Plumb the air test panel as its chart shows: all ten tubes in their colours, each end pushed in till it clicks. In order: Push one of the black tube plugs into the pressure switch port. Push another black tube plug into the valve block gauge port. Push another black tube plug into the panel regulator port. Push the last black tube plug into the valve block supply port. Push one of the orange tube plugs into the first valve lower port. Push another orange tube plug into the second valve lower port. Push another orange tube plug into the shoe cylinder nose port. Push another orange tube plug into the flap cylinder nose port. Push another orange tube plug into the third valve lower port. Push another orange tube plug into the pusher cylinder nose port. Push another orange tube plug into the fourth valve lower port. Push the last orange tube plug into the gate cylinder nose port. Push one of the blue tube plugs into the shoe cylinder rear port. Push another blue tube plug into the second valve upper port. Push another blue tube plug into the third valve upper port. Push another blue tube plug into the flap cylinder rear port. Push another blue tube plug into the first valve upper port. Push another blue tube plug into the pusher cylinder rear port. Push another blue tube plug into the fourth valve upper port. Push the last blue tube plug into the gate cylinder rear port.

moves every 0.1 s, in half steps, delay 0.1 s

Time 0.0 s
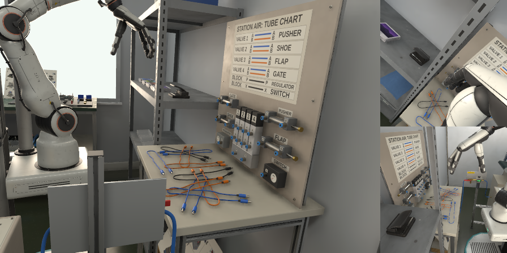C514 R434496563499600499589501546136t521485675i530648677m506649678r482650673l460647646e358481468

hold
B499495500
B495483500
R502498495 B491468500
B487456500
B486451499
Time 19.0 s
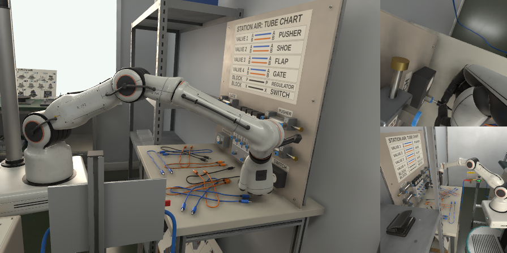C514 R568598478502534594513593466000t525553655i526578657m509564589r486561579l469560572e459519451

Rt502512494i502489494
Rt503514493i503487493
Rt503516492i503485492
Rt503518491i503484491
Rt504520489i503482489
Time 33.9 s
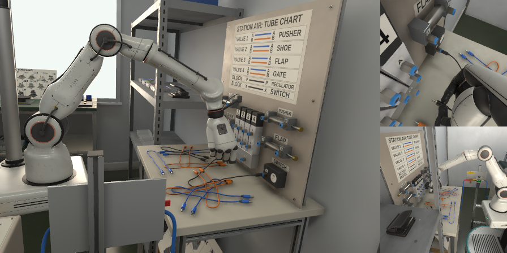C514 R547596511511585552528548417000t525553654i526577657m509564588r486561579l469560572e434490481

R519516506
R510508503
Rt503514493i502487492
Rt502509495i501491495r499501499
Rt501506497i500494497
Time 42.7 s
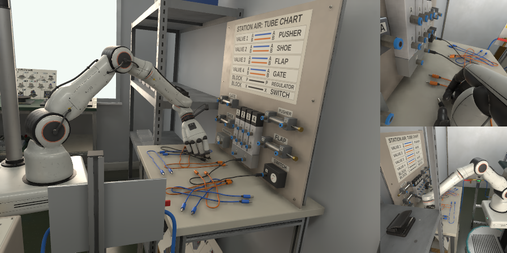C514 R529611550537593505514500401009t525545653i525588655m509562604r486557593l470556583e431503515

R500506496i500501501l500500501
R499508498
R499508498
R499508498
R499508498
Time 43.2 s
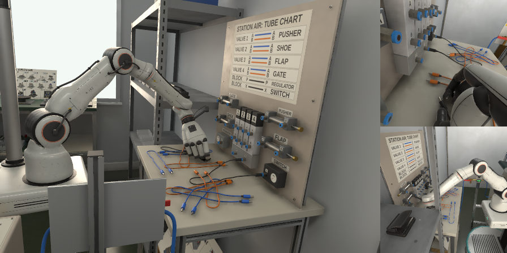C514 R529613549537593505514500401009t525544655i525588656m509562605r486557594l470556585e432503515

R499498498
Ri499501500
hold
hold
hold
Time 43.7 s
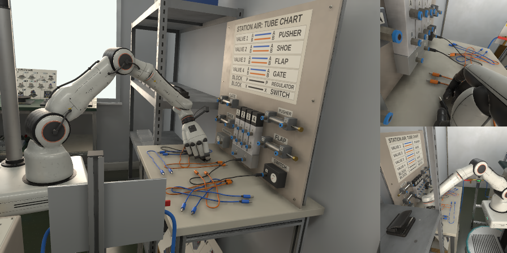C514 R529613549537593505514500401010t525544655i525589656m509562605r486557594l470556585e432504515

hold
hold
hold
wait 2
Rt500505500i501496501
R497498497
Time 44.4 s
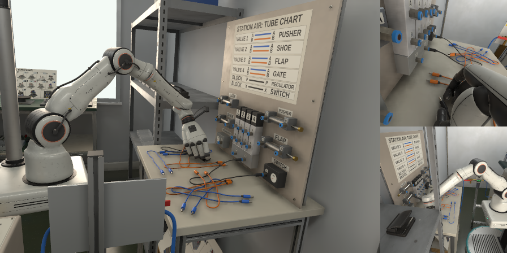C514 R529613549537593505514500401010t525544655i525589656m509562605r486557594l470556585e432503515

Rt500504500i501495500
R499500498t499499500i500494500
Rt499497500i500494500
R499502498t500501499i500498499
Rt501508496i501496496m500500497r500500497l500500497
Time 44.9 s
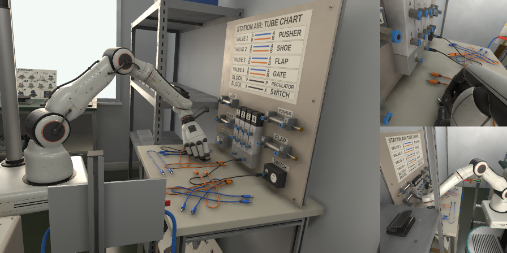C514 R529613549537593505514500401003t524547655i526581657m509562605r486557594l470556585e432503515

Rt502514494i502491494m500499495r500500496l501500496
Rt502514494i502489494r500500496l501501496
R499500498t501510497i502490496m500500495r500500496l501501496
R499502498t501506499i501494498m500500495r500500496
Rt501504499i500496498m500500496r500501496l501501497
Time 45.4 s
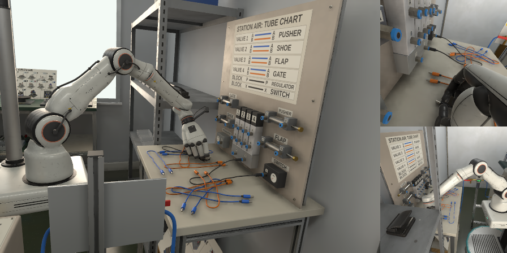C514 R529613550537593505514500401000t525553653i527579655m509561598r486557588l470557579e432504515

Rt501505498i500494497m500500496r500501496l500501497
Rt501507497i501493496m500500496r500501496l500501497
Rt502508497i502491496m500500496r500501496l500501497
Rt502510496i502490495m500501497l500501497
Rt502511495i502489494m500502498r499502498l500501498
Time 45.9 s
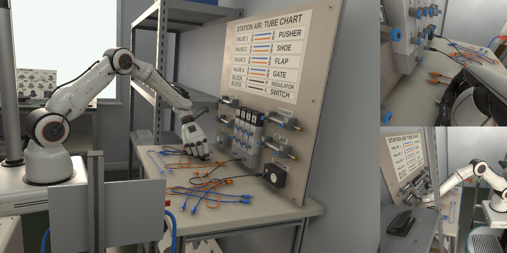C514 R529613550537593505514500401000t525553653i526579655m509561592r486558582l470558574e432504515

Rm500502498r499502498
Rt502513495i502487494
R499500496m500501499r500502499
R497492497
R495480498503500501500
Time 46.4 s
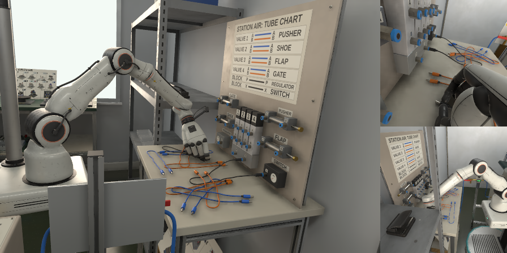C514 R529613549537593505514500401000t524553654i526579656m509564589r486561580l469559572e431503515

R494464500505498502500t502512495i502489494
R497462508512496504500t502507497i502493496m500500499r499500499l500501499
R503472520523492509500t502504498i501495497
R510478531532488511500t502505498
R509472540539484513500t502507497i501493496m500500501l501499500
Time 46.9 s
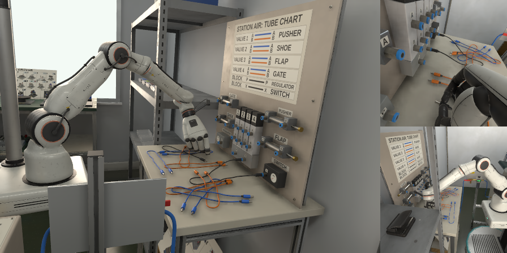C514 R528606554532593518518513402000t525553654i526579656m509564588r485561579l468560572e429498511

R502464540543482511500t502509496i502492496
R498458535540484508500t502510495i502490495
R502468527530488506500t502512494i502489494
R515488522520492503500t502513494i502487493
R523506515511496502500
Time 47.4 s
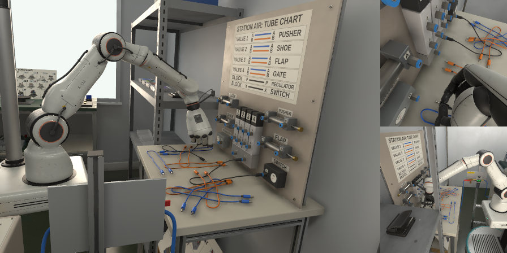C514 R529598566521584551527545415000t525553654i527579656m509564589r485561579l469559572e426492502

R518510508t502515493i502486492
R509506501t502514494i502487493
Rt502512495i502488494
R499498498t502507497i502492496m500500499r500501499l500501500
Rt502506497i501493497
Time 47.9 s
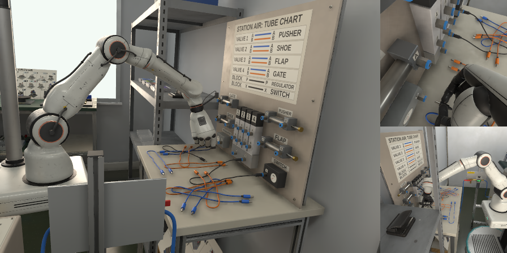C514 R532600568520582554527548417000t524554654i526579657m509564589r485561579l469560572e429494502

hold
Rl501499500
R499498498
Rt502507497m500500501r500500501
R504498500t502508496i502492495l501500501
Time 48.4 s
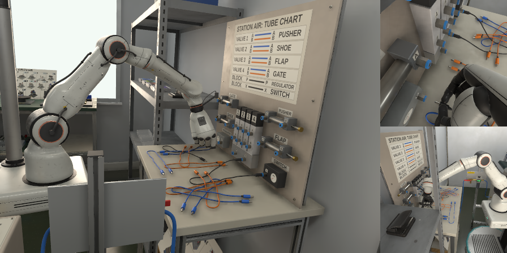C514 R533600568520582554528548417000t525553654i526579657m509564588r486562579l468559571e429494502

R510498503501500497500
R512498504
R510498505i501492496
R512498504
R512496504501500497500
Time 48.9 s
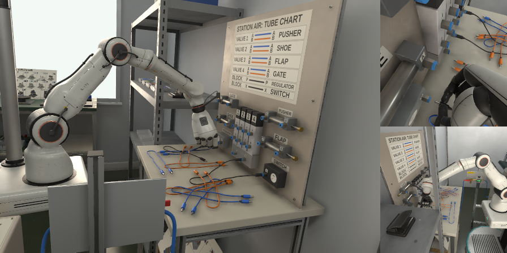C514 R535600569520582554528548417000t525553654i526578657m509564589r486562580l469559572e431495503

hold
hold
hold
R502498499
R504498500
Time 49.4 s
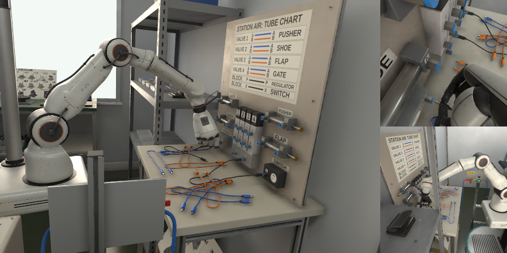C514 R537600570521581554529548417000t525553654i526578657m509564589r486562580l469559572e431496504

R504498500
R504496500
R504496499
R504498499
hold
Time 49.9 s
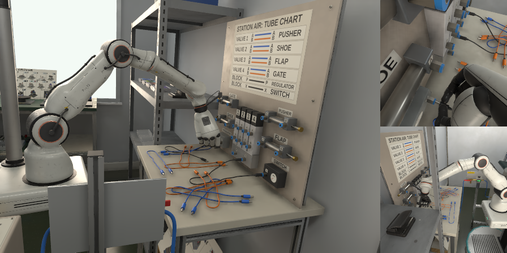C514 R538600570521581554528548417000t525553654i526578657m509564589r486562580l469559572e432497504

hold
hold
hold
R502498499
R503496501
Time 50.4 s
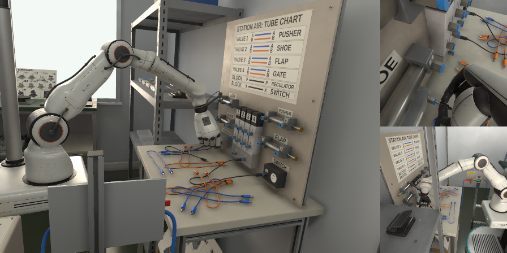C514 R539600570521581554528548417000t525553654i526578657m509564589r486562580l469559572e432497504

R503496501t502509496i502491495
R503496501t502511495i502489494
R505496502t503513494i503488493
R506496504t503515493i503486492
R508496505t504516491i503484490
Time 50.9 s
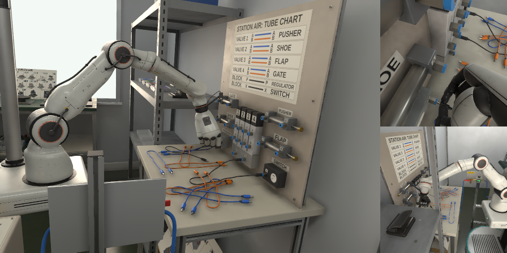C514 R539600571521581554528548417000t525554654i527579657m509564589r486562580l469559572e433498505

R508496505t504518491i503482489
R511496506
R513496506
R515494507
R518496508t503517490
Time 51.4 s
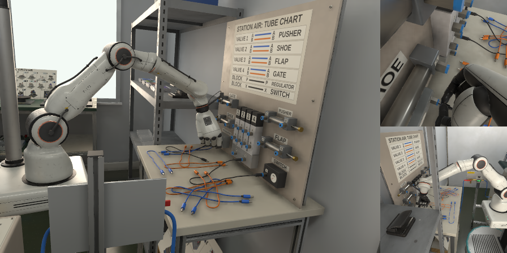C514 R540600571521582554528548417000t523554654i526579657m509564589r486562580l469559572e434499506

R518496508
hold
hold
R508496503
R503496501
R497496499
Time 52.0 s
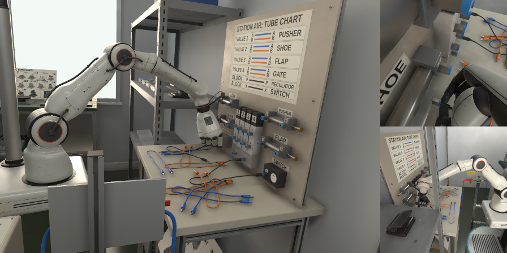C514 R541600572521581554528548417000t524554654i526579656m509564589r486562580l469559572e435499506

R492496497
hold
hold
Rt502514493i503486492
Rt501505498i501495498
R497496499t500499500i500501500
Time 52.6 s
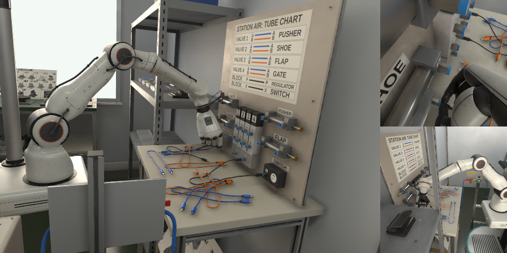C514 R541600571521581554528548417000t524554654i526579657m509564589r486562580l469559572e434499505

Rt500498500
R500498500t500497500i500502500
Rt500497500i500502500
R494494496t500495500i499506500m500499502r500499502l500499502
R487486488t500493500i498509499m500499508r500500505l500500504
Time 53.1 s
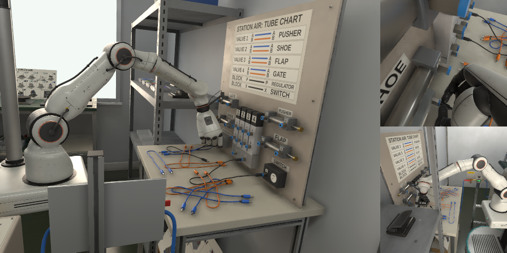C514 R541599572521581554528548417001t524550655i526582657m509564589r486561580l469559572e434498505

R477476479498502501500i499507499m500499508r500499506l501497507
R471470468496504501500t500497500i500502500m500500509r501495506l501499504
R469468458491514504500m499499508r500496506l501498506
R471474451483524506500m499500503r500498505l501498504
R471490451473532508500m500500503l501498504
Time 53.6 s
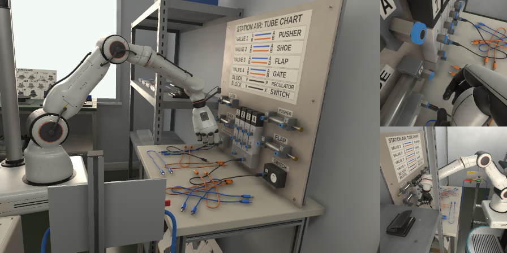C514 R534593563524584548522544413010t524544654i525589657m509562602r486557590l469556581e428493502

R471506451467538508500t500498500i499502500m500500503r500500503l501500502
R464520452464542505500t500495500i499505500l500500502
R457530450462542502500
R467530457465540503500
R483530466469538508500
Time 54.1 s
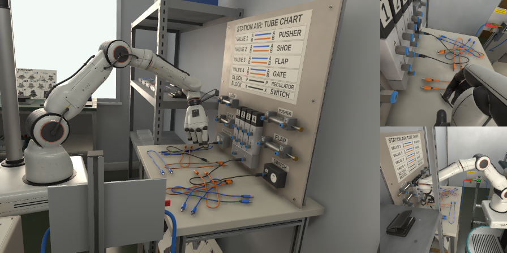C514 R525597548531594511486515402017t524540654i524594657m509562605r486557593l469555585e432501511

R494542479478528509500
R495554487487518505500
R495546493494508502500
R497530497498504501500
R499514498
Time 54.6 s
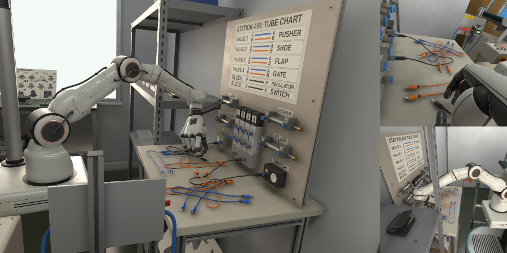C514 R523608543527596491468500405017t524539654i524594657m509562605r486557593l469555585e439512517

hold
hold
hold
R499498496t501505500i501495500
R500500494t501507499i501496499m500500499r500501499l501500499
R501502491501500502500t500504500i500498500m500500501r500501500l501500500
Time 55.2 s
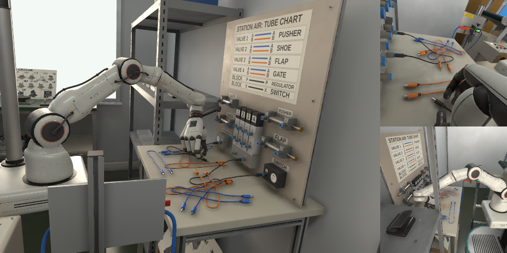C514 R524609542527596491468500405012t525543654i525591657m509562605r486557593l470555585e439512517

R500502489i500498499m500499500
R500502489t500504498i501493497m500500497r500500497l500501497
R501500491t500499500i500498500m500501500r500500501l500501500
R503500490t500501500i500498500m500501501r500500501
R502502489t500498502i499502502l500499502
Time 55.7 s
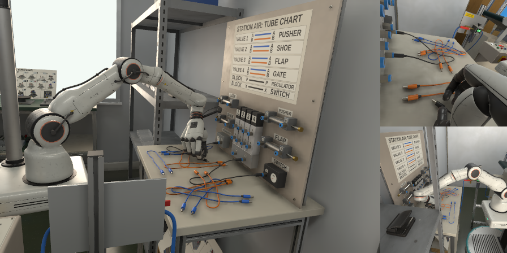C514 R524610541526596491468500405008t524546654i525588656m509562604r486557593l470556584e440512516

R499504492t500499501m500500501
R499506496
R499508498t500499500
R499508498
R499508498
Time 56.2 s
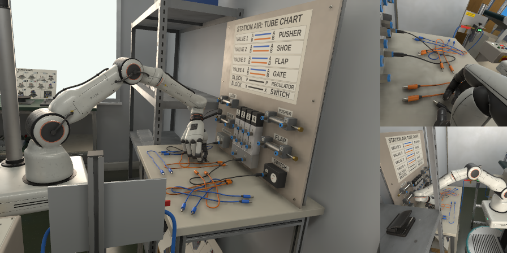C514 R524612539526596491468500405009t524545655i525589657m509562605r486557593l469555585e440513516

R497508499
R497508499
R499498498
hold
Ri500501500
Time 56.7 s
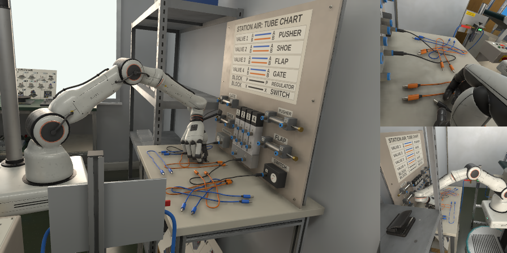C514 R524613540526596491468500405010t525544655i525589657m509562605r486557593l469555585e440513516

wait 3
Rt500505500i501495500
R497500499
Ri500495500
R499502498t500502500i500495500
Rt499502500i500495500
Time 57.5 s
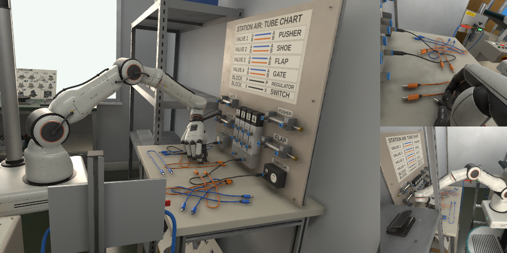C514 R524613540526596491468500405003t525549654i526584656m509562605r486557593l469555585e440513516

Rt499502500i500495500
R499502496t500498500i500499500
Rt500504498i501495497m500500498r500500499l501501498
Rt501511496i502490495m500499495r500500496l501501496
Rt502515494i503486493
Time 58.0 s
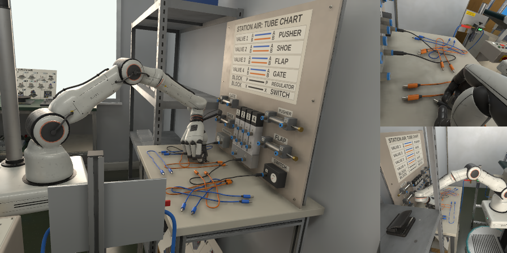C514 R524613539526596491468500405000t525550654i526580656m509562605r486557593l470555584e440513516

Rt502514494m500500495r500500496l501501496
Rt502514494i502487493m500500495r500500496l501501496
Rm500500496r500500496
Ri502487493m500500496r500501496l500501497
Rm500500496r499501496l500501497
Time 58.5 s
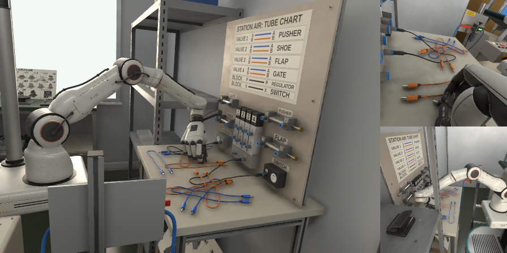C514 R524613539526596491468500405000t524553653i527578655m509561596r486557586l470557577e440513516

Rt502514494i502486493m500500496r499501496l500501497
Rm500501497r499501497l500501497
hold
R499494498m500502498r500502498l500501498
R497486497
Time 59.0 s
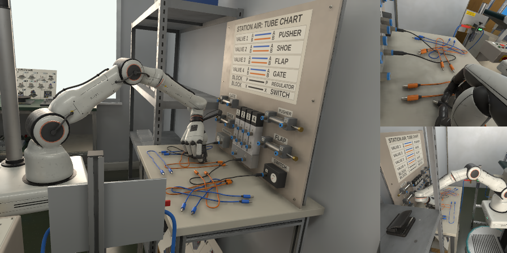C514 R524613539526596491468500405000t524553654i527578656m509562591r486559581l469559573e440513516

R493476494496496500500t503513495i502488494m500501498r500502499
R487466488491492499500t502508497i501492496r499502499
R480466480484488498500t502507497i501493496
R472474472477482496500t502509496i501491495
R473480468471474496500t502511495i502490494
